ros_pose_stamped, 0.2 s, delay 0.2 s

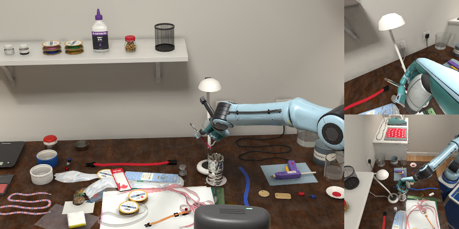R 362 740 210, -20 65 -73, 98 13 -15, 0, tips 20 45 128, 22 65 130, 8 54 75, -12 51 67, -26 49 60. Camera -921 -327 1130, 65 61 -44, 68 -73 -1
pose: {position: {x: 0.3619, y: 0.7399, z: 0.2100}, orientation: {x: -0.635, y: -0.680, z: -0.183, w: 0.317}}
gripper: {position: 0.0000}
thumb: {thumb_x: 0.0203, thumb_y: 0.0449, thumb_z: 0.1281}
index: {index_x: 0.0222, index_y: 0.0647, index_z: 0.1302}
middle: {middle_x: 0.0078, middle_y: 0.0536, middle_z: 0.0750}
ring: {ring_x: -0.0119, ring_y: 0.0507, ring_z: 0.0671}
little: {little_x: -0.0259, little_y: 0.0493, little_z: 0.0605}

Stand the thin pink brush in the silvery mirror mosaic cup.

pose: {position: {x: 0.3800, y: 0.7200, z: 0.2183}, orientation: {x: -0.513, y: -0.701, z: -0.226, w: 0.441}}
thumb: {thumb_x: 0.0215, thumb_y: 0.0517, thumb_z: 0.1249}
index: {index_x: 0.0233, index_y: 0.0588, index_z: 0.1268}
middle: {middle_x: 0.0078, middle_y: 0.0534, middle_z: 0.0753}
ring: {ring_x: -0.0120, ring_y: 0.0507, ring_z: 0.0674}
little: {little_x: -0.0254, little_y: 0.0493, little_z: 0.0604}
